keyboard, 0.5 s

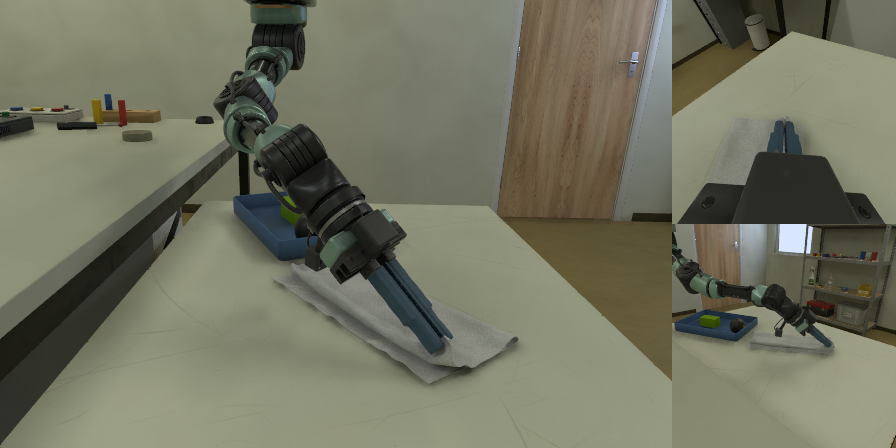R 105 264 446, 61 63 -47, -73 23 -64, 3. Camera 1019, 1 32 95, 100 -2 0

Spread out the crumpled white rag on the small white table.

> d14 r16 w18 i6 e1 j6 z2
